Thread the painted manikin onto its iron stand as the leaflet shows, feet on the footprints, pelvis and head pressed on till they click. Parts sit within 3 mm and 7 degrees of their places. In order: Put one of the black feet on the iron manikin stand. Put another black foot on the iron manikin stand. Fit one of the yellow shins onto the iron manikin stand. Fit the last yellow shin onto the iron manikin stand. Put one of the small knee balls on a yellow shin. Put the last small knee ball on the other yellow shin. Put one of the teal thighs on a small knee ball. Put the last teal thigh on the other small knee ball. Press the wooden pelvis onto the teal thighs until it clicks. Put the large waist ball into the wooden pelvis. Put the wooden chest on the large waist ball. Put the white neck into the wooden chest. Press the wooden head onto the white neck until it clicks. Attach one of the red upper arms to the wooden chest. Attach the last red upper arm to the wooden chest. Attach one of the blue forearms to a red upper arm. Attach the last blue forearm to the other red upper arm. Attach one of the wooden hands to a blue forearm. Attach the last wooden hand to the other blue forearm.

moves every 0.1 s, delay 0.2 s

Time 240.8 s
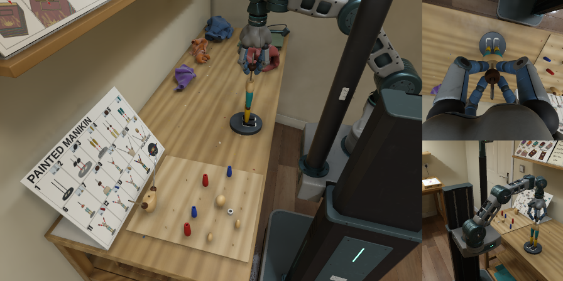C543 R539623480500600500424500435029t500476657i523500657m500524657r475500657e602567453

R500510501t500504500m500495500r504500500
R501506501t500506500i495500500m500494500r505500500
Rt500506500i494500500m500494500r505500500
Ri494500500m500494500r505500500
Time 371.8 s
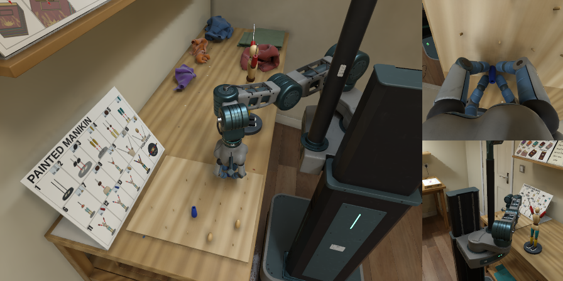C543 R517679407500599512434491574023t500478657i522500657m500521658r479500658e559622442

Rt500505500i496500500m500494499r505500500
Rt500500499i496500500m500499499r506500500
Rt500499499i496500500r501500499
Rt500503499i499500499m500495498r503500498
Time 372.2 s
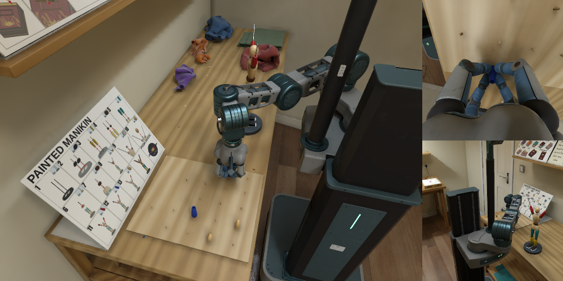C543 R517679407500599512434491574014t500483658i518500657m500516659r483500658e559622442

Rt500506499i496500498m500492497r506500497
Rr507500497
Ri495500498
R500499500
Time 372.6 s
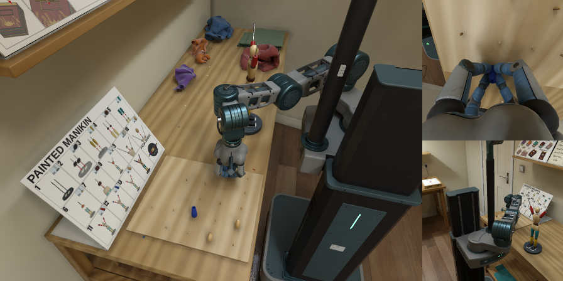C543 R517679407500599512434491574014t500483658i517500657m500516658r484500658e559622442

R500497501
R501493501i496500498r505500498
R501490500
R500490500
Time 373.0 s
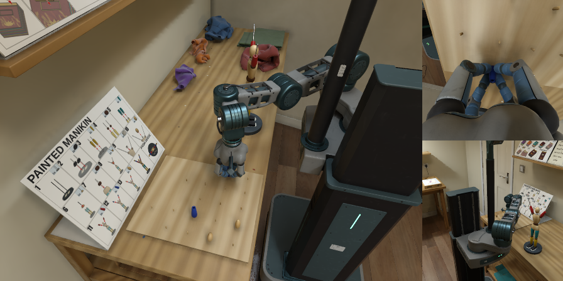C543 R517679407500599512434492574013t500484658i517500657m500516658r484500658e559621442

R499491499
R501490499e505491501
R503487499
R505482500
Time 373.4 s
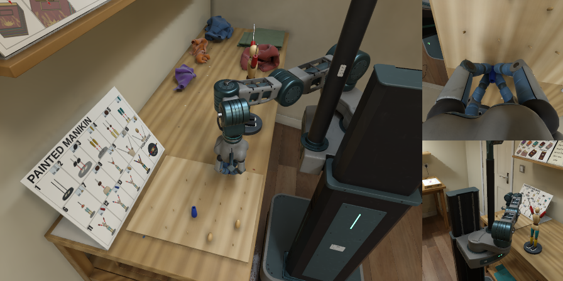C543 R517675407500599512434491574013t500484658i517500657m500516658r484500658e560617442

R506478499e510480501
R508473498
R511469498
R510466498
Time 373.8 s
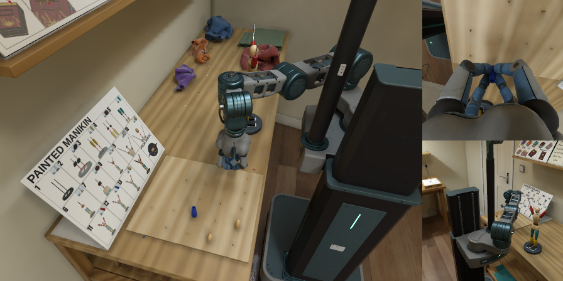C543 R519668407500599512434491574013t500484658i517500657m500516658r484500658e563611442

R508464499
R508462499
R509461499
R510461498
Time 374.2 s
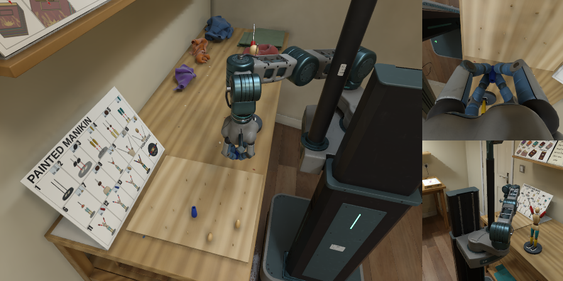C543 R523654406500599511434491574013t500484658i517500657m500516658r484500658e567597443

R509461499
R508462500499500500500
R507463503
R508463504499500500500
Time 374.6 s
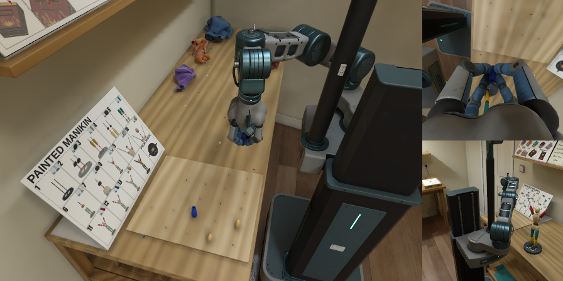C543 R527635405500599511433491574013t500484658i517500657m500516658r484500658e573578444

R509460503499500499500
R509457503499500499500
R509455503499500500500
R510454502
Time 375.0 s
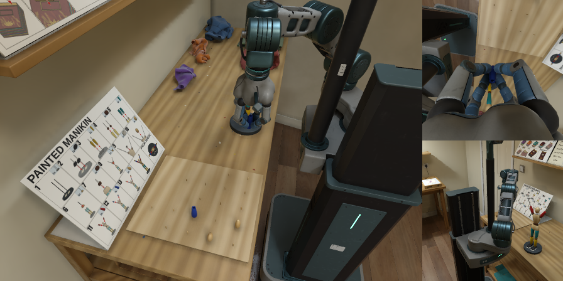C543 R530621407500600509434493574013t500484658i517500657m500516658r484500658e577566447

R511453502499500500500
R511456502499500500500
R511460503
R509464504500500500500t500505497m501492496r504501498
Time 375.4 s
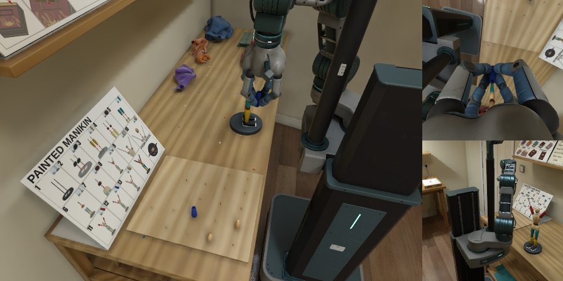C543 R535599408500600507434495575013t500484658i517500657m500516658r485500658e587548450

R507468504500500500500
R505474504
R505479504500500500500
R504485503
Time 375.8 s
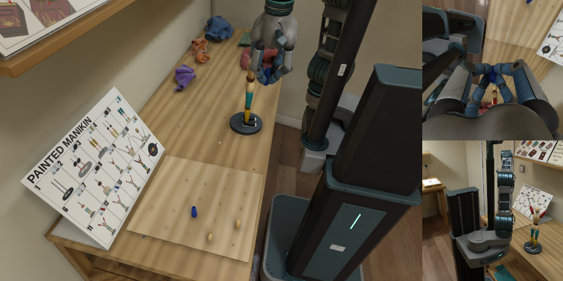C543 R538586409500600506433496575013t500484658i517500657m500516658r485500658e589547450

R503490502
R501494501
hold
hold
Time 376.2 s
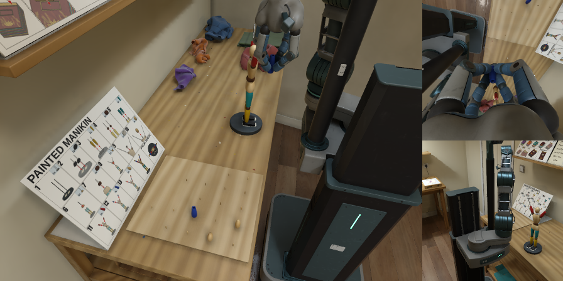C543 R540579411500600505433496574013t500484658i517500657m500515658r485500658e588547449

hold
B502500500
B509500500
B519500499
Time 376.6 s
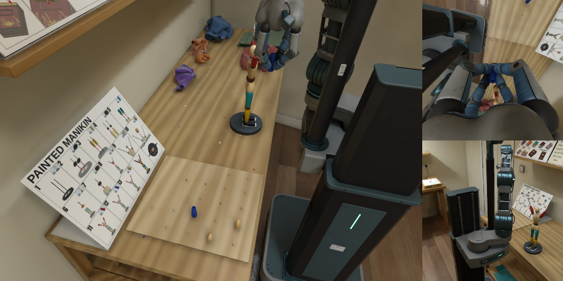C543 R540579411500600506433496575013t500484658i517500657m500515658r485500658e588547449

B529500499
Rm501492496r504501498 B538500498
Rm501492496r504501498 B546500498
Ri497501499m501492496r504501498 B553500498
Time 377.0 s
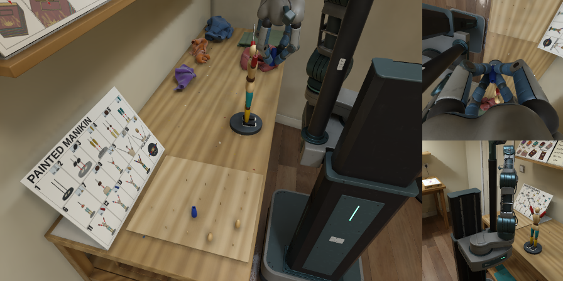C543 R542579420500600506434496575013t500484658i517500657m500515658r485500658e590547456

Rm501492496r504501498 B558500498
Rm501492496r504501498 B563500498
Rm501492496r504501498 B566500497
Rm501492496r504501498 B567500497
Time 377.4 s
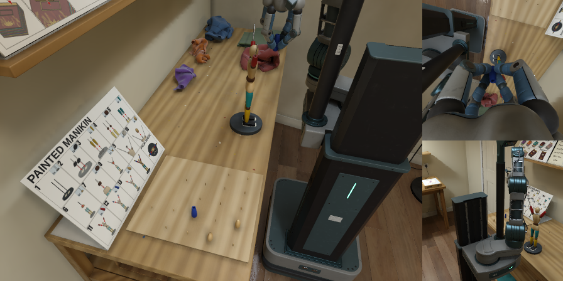C543 R548579444500600506434496575013t500484658i517500657m500515658r485500658e596547478

Rm501492496r504501498 B566500497
Ri496501498m501492496r504501498 B565500498
Ri496501498m501492496r504501498 B561500498
Ri496501498m501492496r504501498 B556500498
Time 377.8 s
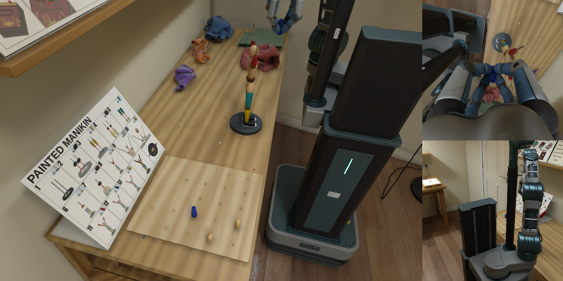C543 R556579473500600506435496575013t500484658i517500657m500515658r485500658e604547507

Rm501492496r504501498 B550500498
Ri497501499m501492497r504501499 B543500498
Ri497501499m501492497r504501499 B535500499
Rm501492496r504501498 B525500500
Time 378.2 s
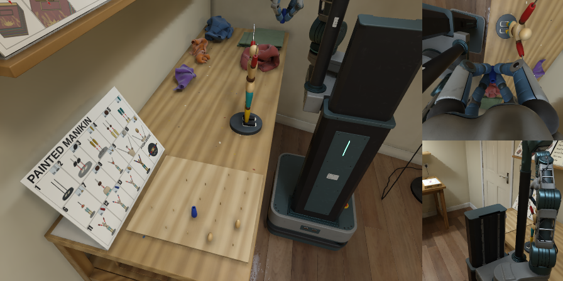C543 R563579497500600506435496576013t500484658i517500657m500515658r485500658e611547531

Ri496501498m501492496r504501498 B515500500
Ri496501498m501492496r504501498
Ri496501498m501492496r504501498
Rm501492496r504501498
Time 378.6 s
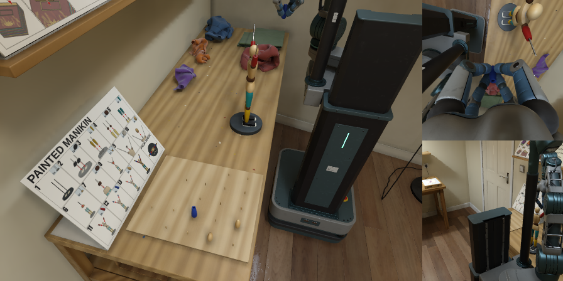C543 R566579506500600506435496576013t500484658i517500657m500515658r485500658e615547543

Rm501492496r504501498
Rm501492496r504501498
R500500500m501492496r504501498
Rm501492496r504501498
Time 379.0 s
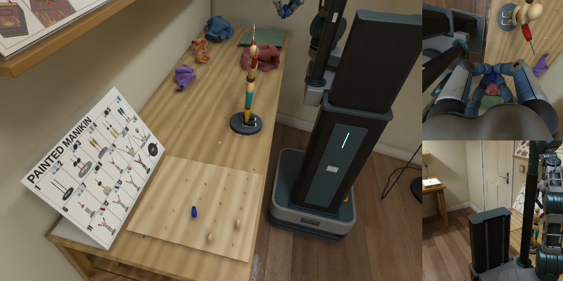C543 R566579506500600506435496576013t500484658i517500657m500515658r485500658e615547543

Rm501492496r504501498
Rm501492496r504501498
Rm501492496r504501498
Rm501492496r504501498
R499499500499500500500m501492496
R498498500498500500500m501492496
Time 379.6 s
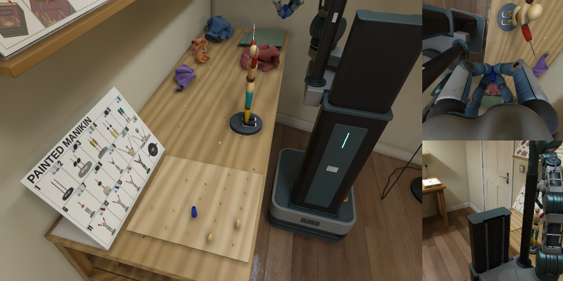C543 R565579506500600506435496576013t500484658i517500657m500515658r485500658e615547543

R495498500497500500500m501492496
R492499500495500500500i497501499m501492497r504501499
R489500500493500501500i497501499m501492497r504501499
R486500500491499501500m501492496
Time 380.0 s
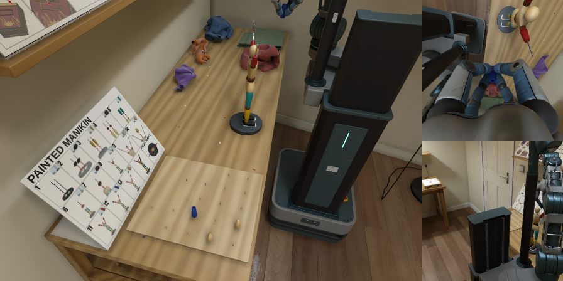C543 R564578505501600502435499576013t500484658i517500657m500515658r485500657e615547543

R483500500491499501500i496501498m501492496r504501498
R482501501491500501500
R484501501491500501500
R487501501491499501500
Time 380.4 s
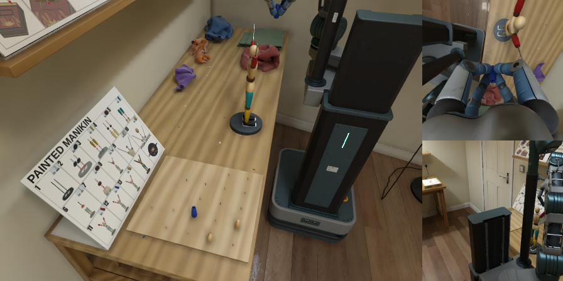C543 R558578505500599490434508575013t500484658i517500657m500515658r485500658e613547543

R487501501492499501500
R485501500493500501500
R483501500493500501500
R482502500493500501500
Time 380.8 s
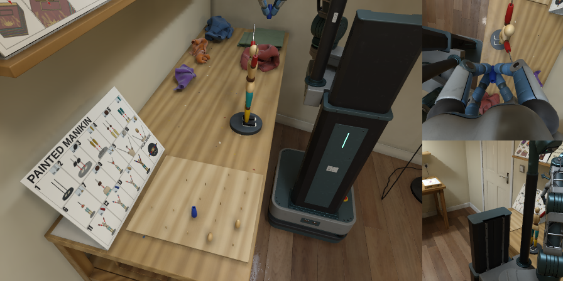C543 R551579505499597477434517573013t500484658i517500657m500515658r485500658e609549542

R483502501493500501500
R485501502494500501500
R488501503495500500500
R490502502495500500500
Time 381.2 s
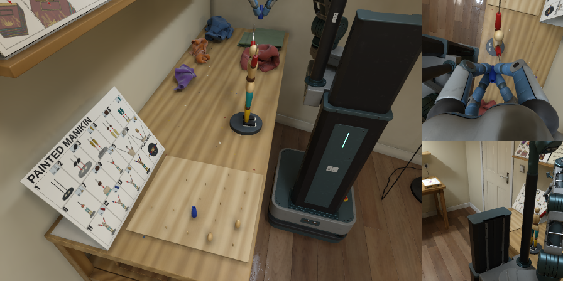C543 R544579505498594467434524571013t500484657i517500657m500515658r485500658e602553540

R492503501
R496502501498500500500
R499501501
hold
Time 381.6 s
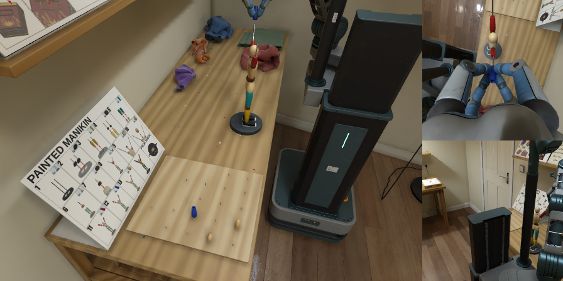C543 R540580506498592461433528569013t500484657i517500657m500515658r485500658e596556540

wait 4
R501501500
R501502500
hold
hold
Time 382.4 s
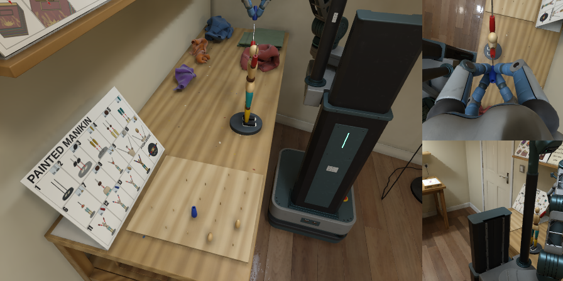C543 R540580506498592461434528569013t500484657i517500657m500515658r485500658e596556540

R500500499
hold
R500501500
R500502499
R500503499
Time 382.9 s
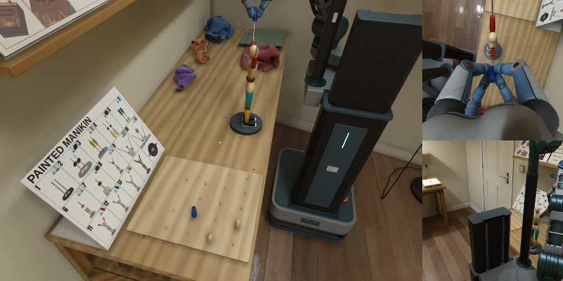C543 R540581506498592461434528569013t500484657i517500657m500515658r485500658e596557540

R500504498499500500500
R500504499
R499504499
R499503498
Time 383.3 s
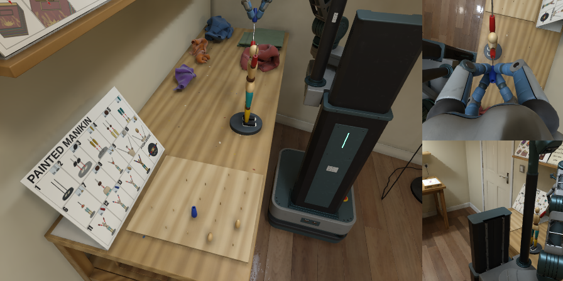C543 R540582505498592460433529569013t500484657i517500657m500515658r485500658e596557540

R500503498
R501504498
R500505497
R500505496
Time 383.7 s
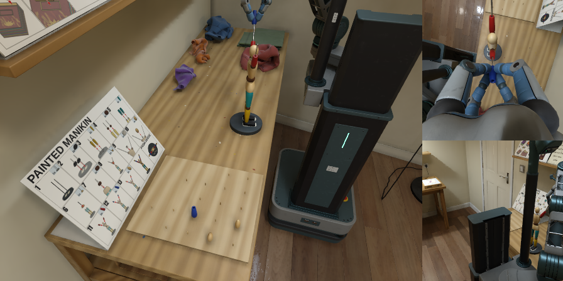C543 R539584504498592460434529569013t500484657i517500657m500515658r485500658e596558539

R500506497
R500506498
R500505497
hold
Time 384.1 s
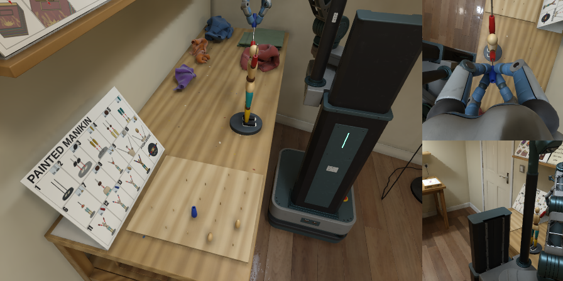C543 R539586503498592460434529569013t500484657i517500657m500515658r485500658e595559539

R500501499
hold
hold
hold
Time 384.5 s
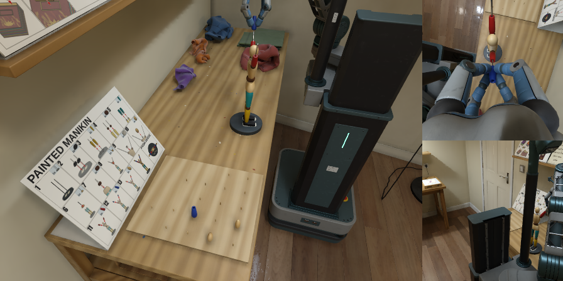C543 R539587502498592460434529569013t500484657i517500657m500515658r485500658e595559538

Rt500502499i498500499m501496498r502500499
Rt500501500i499500500m500501500r499500500
Rt500498500i502500500m500502500r498500500
Rt500496500i504500500m500504500r496500500
Rt500490499i510500499m500510499r490500499
Rt500492500i508500500m500509499r492500500
Rt500495500i505500500m500506499
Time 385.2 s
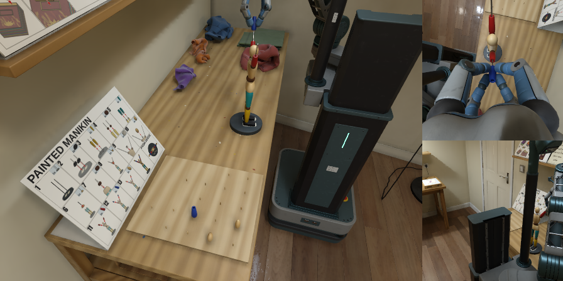C543 R539587502498592460434529569019t500481658i519500657m500518658r482500658e595559538

Rr498500500
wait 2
R500497501
R500494503
R501491505
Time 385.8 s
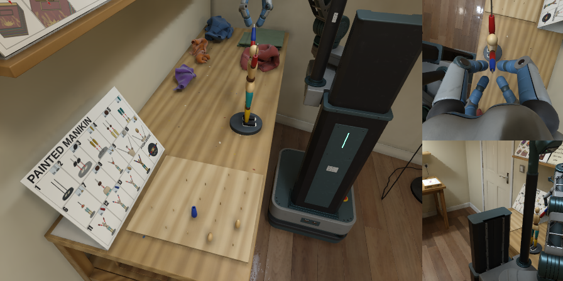C543 R539587502498592460434529569032t500474657i526500657m500526657r475500658e595559538

R502489506
R504491505501500500500
R506493503503500500500
R509496500504500500500
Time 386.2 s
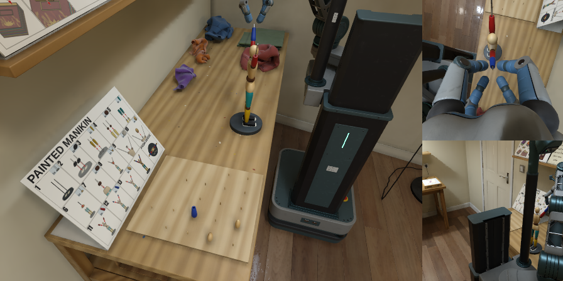C543 R540584504498592460434529569032t500474657i526500657m500526657r475500657e595558539

R513497499505500500500
R518497499507500500500
R521495498508500500500
R519495497508499500500
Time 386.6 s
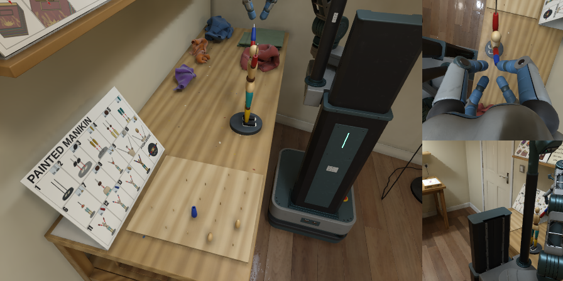C543 R544582505498594466434524571032t500474657i526500657m500526657r475500657e602553540

R516497497508497500500
R515498498507496500500
R515498498507495500500
R516498498507494500500
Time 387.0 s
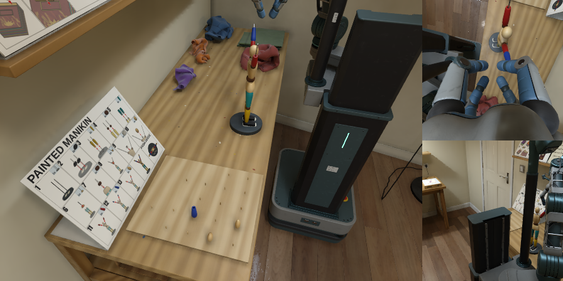C543 R551581504499597476432517572032t500474657i526500657m500526657r475500657e608550541

R517499499508494500500
R519498499508493500500
R519497499508493500500
R516497498507494500500
